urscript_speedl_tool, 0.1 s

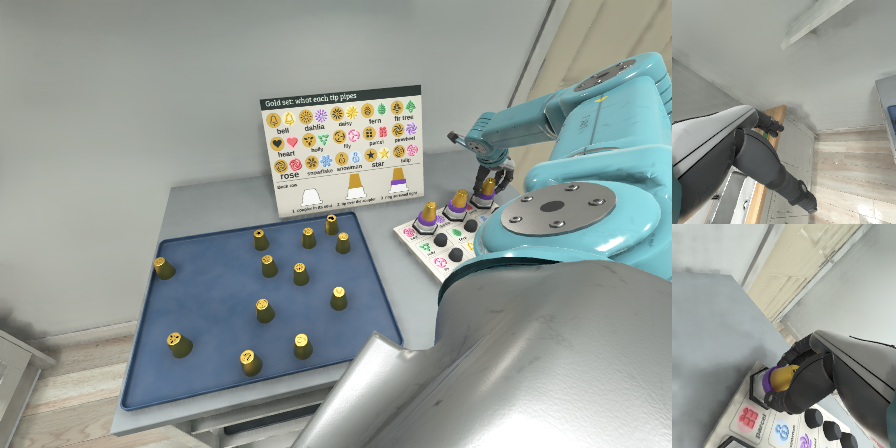R 404 521 631, 0 100 0, 92 0 40, 38, tips 15 19 124, 21 72 125, 4 73 125. L -506 -23 28, 0 100 0, 79 0 -62, 96, tips 15 12 123, 21 -106 124, 4 -106 125. Base. Head -52 46. Camera 1404, 0 72 69, 100 0 0

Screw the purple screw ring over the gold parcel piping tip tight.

speedl(in_tool([0.008, 0.010, 0.001, 0.00, 0.04, 0.68]), a=5) # right
rq_move(192) # right
set_thumb([0.000, 0.000, 0.000]) # right
set_index([0.000, 0.000, 0.000]) # right
set_middle([0.000, 0.000, 0.000]) # right
speedl(in_tool([0.000, 0.000, 0.000, 0.00, 0.00, 0.00]), a=5) # left
rq_move(0) # left
set_thumb([0.000, 0.000, 0.000]) # left
set_index([0.000, 0.000, 0.000]) # left
set_middle([0.000, 0.000, 0.000]) # left
set_base([0.000, 0.000, 0.00])
set_head([0.00, 0.00])
